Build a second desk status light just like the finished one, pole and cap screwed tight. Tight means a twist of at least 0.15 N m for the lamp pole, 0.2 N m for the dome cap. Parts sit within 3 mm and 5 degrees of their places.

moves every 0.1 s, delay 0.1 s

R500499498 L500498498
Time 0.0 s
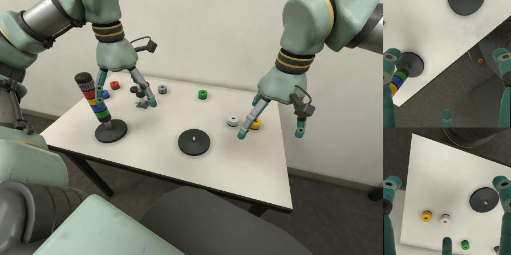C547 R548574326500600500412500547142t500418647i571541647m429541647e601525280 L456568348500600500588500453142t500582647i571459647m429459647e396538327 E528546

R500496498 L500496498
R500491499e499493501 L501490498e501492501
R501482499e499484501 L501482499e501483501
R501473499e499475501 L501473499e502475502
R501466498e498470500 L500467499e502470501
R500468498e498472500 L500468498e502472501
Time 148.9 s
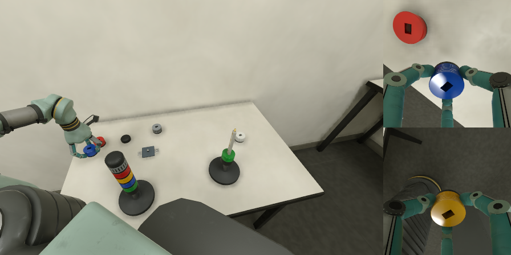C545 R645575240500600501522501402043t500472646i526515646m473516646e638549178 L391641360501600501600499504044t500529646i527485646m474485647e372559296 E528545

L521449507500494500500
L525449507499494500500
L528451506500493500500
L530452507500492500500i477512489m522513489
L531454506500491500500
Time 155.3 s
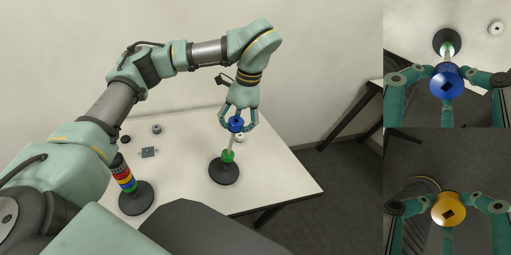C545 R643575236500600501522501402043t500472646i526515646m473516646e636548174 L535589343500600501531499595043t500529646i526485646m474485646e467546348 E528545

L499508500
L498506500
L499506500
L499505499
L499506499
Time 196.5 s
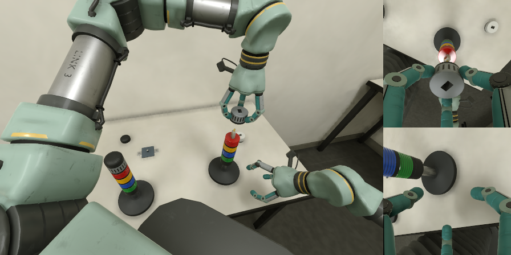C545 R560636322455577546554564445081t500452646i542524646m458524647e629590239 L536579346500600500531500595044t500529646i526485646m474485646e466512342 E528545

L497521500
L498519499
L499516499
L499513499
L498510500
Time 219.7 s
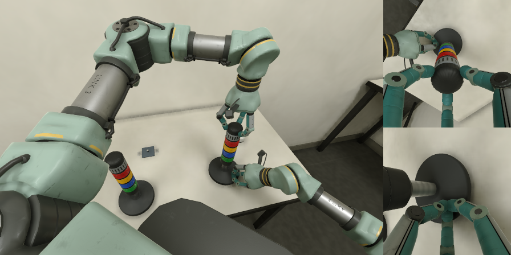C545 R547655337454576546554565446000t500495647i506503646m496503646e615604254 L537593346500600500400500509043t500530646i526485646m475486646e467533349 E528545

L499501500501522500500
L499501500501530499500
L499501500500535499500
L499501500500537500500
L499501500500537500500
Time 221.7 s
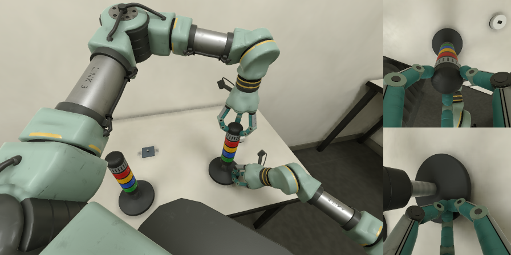C545 R547655337454576546554565446000t500495647i506503646m496503646e615604254 L537593347499600500545500589043t500529646i525485646m475486646e468526348 E528545

L500501501500537500500
L500501501500536499500
L500501501500531499500
L499501501500525500500
L500501501500515500500
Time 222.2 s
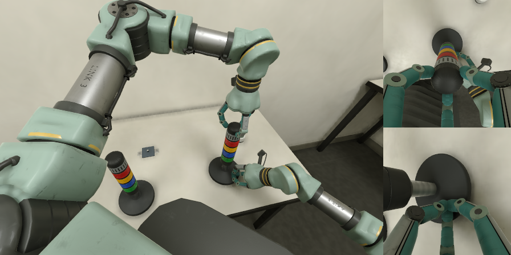C545 R547655337454576546554565446000t500495647i506503646m496503646e615604254 L537593347500600500584500554043t500529646i525485646m475486646e468525347 E528545

hold
hold
Li485515492m516509493
hold
L500501501500502500500
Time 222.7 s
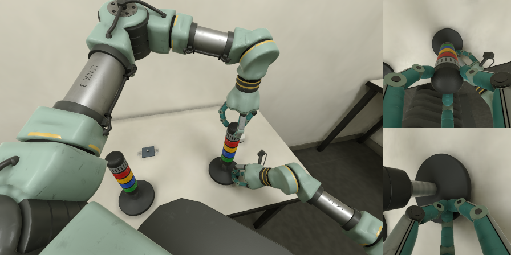C545 R547655337454576546554565446000t500495647i506503646m496503646e615604254 L537593347500600500590500543043t500529646i525485646m475486646e468524347 E528545

L500501501500508500500
L500501500500516500500
L500501500500527500500
L499501500500536500500
L499501500500542500500
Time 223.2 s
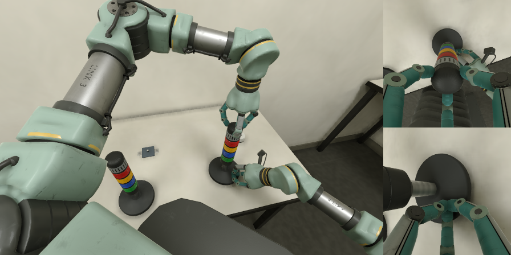C545 R547655337454576546554565446000t500495647i506503646m496503646e615604254 L537593347500600501596500529043t500529646i525485646m475486646e468524347 E528545

L499501500499545500500
L499501500499545500500
L499501500500545500500
L500501500500545500500
L500501500500545500500
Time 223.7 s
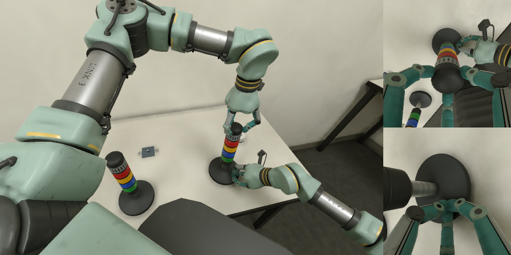C545 R547655337454576546554565446000t500495647i506503646m496503646e615604254 L537593347500600500594500467043t500530646i525485646m475486646e468523347 E528545

L500501500500545501500
L500501500500545501500
L500501500500545501500
L500500500499545500500
L500500500500545500500
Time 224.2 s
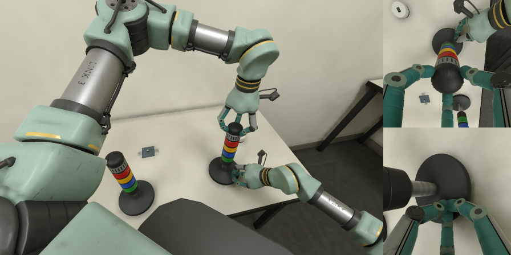C545 R547655337454576546554565446000t500495647i506503646m496503646e615604254 L537594347500600501554501416043t500530646i526486646m475486646e468521346 E528545

L500501500500545500500
L500501499500545500500
L500501499500545501500
L500500499500545501500
L500500500500544501500
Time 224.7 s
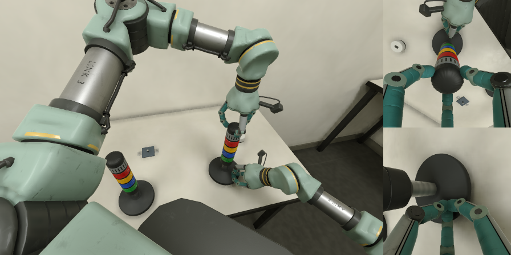C545 R547655337454576546554565446000t500495647i506503646m496503646e615604254 L538594346500600500492500400043t500530646i526486646m475486646e468520346 E528545

L500500500500544500500
L500500500500543500500
L500500500500537500500
L500500500500529500500
L500500500500517500500
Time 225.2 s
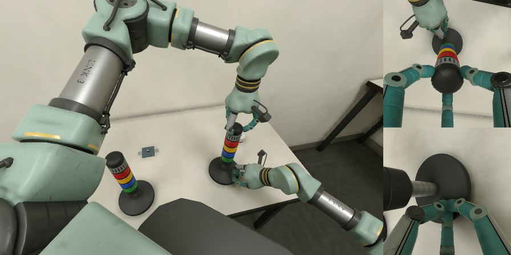C545 R547655337454576546554565446000t500495647i506503646m496503646e615604254 L538594346500600500434500425043t500530646i526486646m475486646e469520345 E528545

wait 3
Lt500488496i488510495m512507495
Lt500496499i496503499m504502499
Lt500501500i501500500m499500500
Lt500502500i502499500m498499500
Lt500503500i502499500m497498500
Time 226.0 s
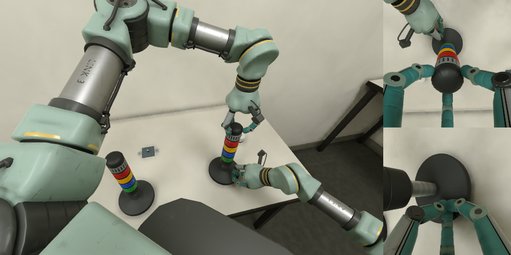C545 R547655337454576546554565446000t500495647i506503646m496503646e615604254 L538594346500600500423500436046t500532646i527485646m474486646e469520345 E528545

L499500499t500503500i503498500m497498500
Lt500510500i508495500m491494500
Lt500508500
Lm494496500
hold
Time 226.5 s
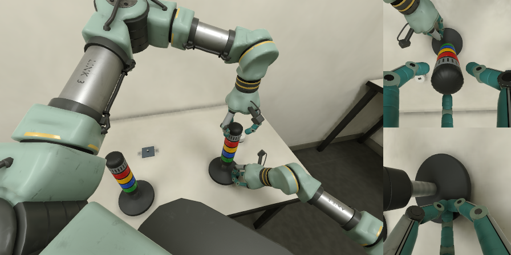C545 R547655337454576546554565446000t500495647i506503646m496503646e615604254 L537594346500600500424500436065t500541646i535480646m465480646e468520345 E528545

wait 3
L499498500
L499498500500499500500
L499499500500489500500
L500499500500477500500
L500500500500459500500
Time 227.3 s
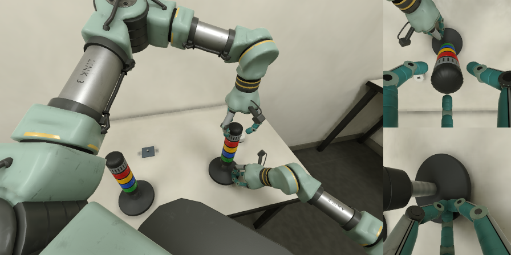C545 R547655337454576546554565446000t500495647i506503646m496503646e615604254 L537594346500600500428500431067t500542646i536480646m464479646e468519345 E528545

L499499500500446500500
L499500500500437500500
L499499500500434500500
L499500500500433500500
L499499500500433500500e502501500
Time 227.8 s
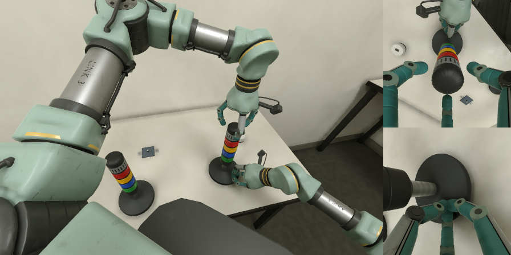C545 R547655337454576546554565446000t500495647i506503646m496503646e615604254 L537594347500600500501500400067t500542646i536480646m464479646e468521346 E528545

L499499499500433500500
L500499499501433500500
L500499499501433500500
L500500499500433500500
L499499500500433499500
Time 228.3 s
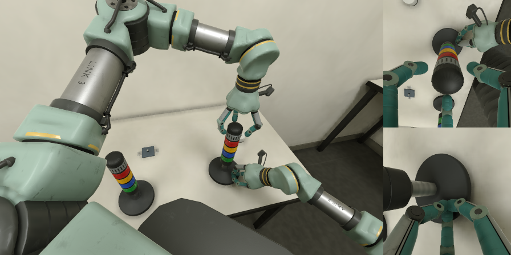C545 R547655337454576546554565446000t500495647i506503646m496503646e615604254 L537594347499600501585501447067t500542646i536480646m464479646e468521346 E528545

L499499500500433499500
L499499500500433500500
L500499499500433500500
L500500499500433500500
L500500499500433500500
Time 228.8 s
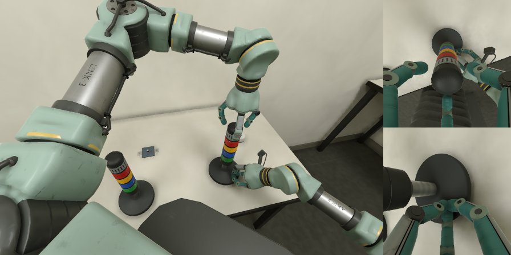C545 R547655337454576546554565446000t500495647i506503646m496503646e615604254 L537593347500600500591500542067t500542646i536480646m464479646e468523347 E528545

L499499500500433500500
L499499500500433500500
L499499500500433500500
L499499499500433500500
L499499499500433500500
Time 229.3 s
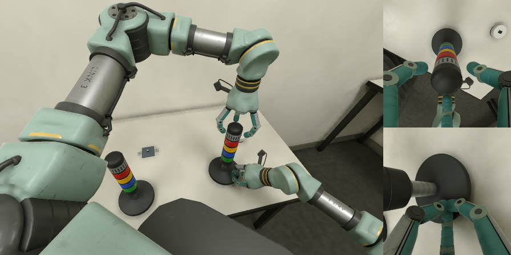C545 R547655337454576546554565446000t500495647i506503646m496503646e615604254 L537594346500600500515500599067t500542646i536480646m464479646e467526348 E528545

L500499500500433500500
L500499500500433500500
L500499500500433500500
L499499500500433500500
L499499500500435500500
